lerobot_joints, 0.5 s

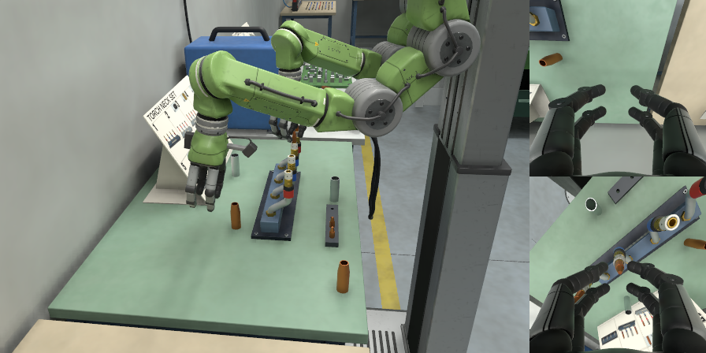R joints -25 -42 60 93 121 147 94, 327 -83 188, 0 0 -100, 62 78 0, 26, tips 18 -21 146, 18 21 146, -18 21 146, -18 -20 146. L joints 17 -23 60 74 137 129 27, 469 305 199, 17 0 -99, 0 100 0, 34, tips 18 25 147, 18 -25 146, -18 -25 146, -18 25 146. Torso joints 848. Base. Camera 230 1089 652, 13 -88 -45, -99 -13 -3
{"right_j1.pos": -25.0, "right_j2.pos": -41.5, "right_j3.pos": 59.9, "right_j4.pos": 93.5, "right_j5.pos": 121.0, "right_j6.pos": 146.5, "right_j7.pos": 94.3, "right_grip.pos": 21, "right_thumb_x.pos": 18.2, "right_thumb_y.pos": -20.6, "right_thumb_z.pos": 146.4, "right_index_x.pos": 18.4, "right_index_y.pos": 21.3, "right_index_z.pos": 146.3, "right_middle_x.pos": -18.4, "right_middle_y.pos": 20.5, "right_middle_z.pos": 146.3, "right_ring_x.pos": -18.4, "right_ring_y.pos": -20.3, "right_ring_z.pos": 146.4, "left_j1.pos": 17.4, "left_j2.pos": -22.6, "left_j3.pos": 60.1, "left_j4.pos": 74.5, "left_j5.pos": 136.8, "left_j6.pos": 129.0, "left_j7.pos": 27.0, "left_grip.pos": 27, "left_thumb_x.pos": 18.4, "left_thumb_y.pos": 25.2, "left_thumb_z.pos": 146.6, "left_index_x.pos": 18.4, "left_index_y.pos": -25.2, "left_index_z.pos": 146.3, "left_middle_x.pos": -18.4, "left_middle_y.pos": -25.0, "left_middle_z.pos": 146.3, "left_ring_x.pos": -18.4, "left_ring_y.pos": 24.8, "left_ring_z.pos": 146.4, "t1.pos": 847.5, "forward.pos": 0.0, "left.pos": 0.0, "turn_left.pos": 0.0}

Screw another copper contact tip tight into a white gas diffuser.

{"right_j1.pos": -26.6, "right_j2.pos": -43.4, "right_j3.pos": 65.4, "right_j4.pos": 87.8, "right_j5.pos": 124.9, "right_j6.pos": 141.7, "right_j7.pos": 61.8, "right_grip.pos": 21, "right_thumb_x.pos": 18.2, "right_thumb_y.pos": -21.1, "right_thumb_z.pos": 146.1, "right_index_x.pos": 18.4, "right_index_y.pos": 21.2, "right_index_z.pos": 146.4, "right_middle_x.pos": -18.4, "right_middle_y.pos": 19.8, "right_middle_z.pos": 146.3, "right_ring_x.pos": -18.4, "right_ring_y.pos": -20.2, "right_ring_z.pos": 146.1, "left_j1.pos": 17.4, "left_j2.pos": -22.6, "left_j3.pos": 60.1, "left_j4.pos": 74.5, "left_j5.pos": 136.8, "left_j6.pos": 129.0, "left_j7.pos": 27.0, "left_grip.pos": 27, "left_thumb_x.pos": 18.3, "left_thumb_y.pos": 25.5, "left_thumb_z.pos": 146.5, "left_index_x.pos": 18.4, "left_index_y.pos": -25.1, "left_index_z.pos": 146.3, "left_middle_x.pos": -18.4, "left_middle_y.pos": -24.2, "left_middle_z.pos": 146.2, "left_ring_x.pos": -18.4, "left_ring_y.pos": 24.3, "left_ring_z.pos": 146.3, "t1.pos": 847.5, "forward.pos": 0.0, "left.pos": -0.2, "turn_left.pos": 0.0}
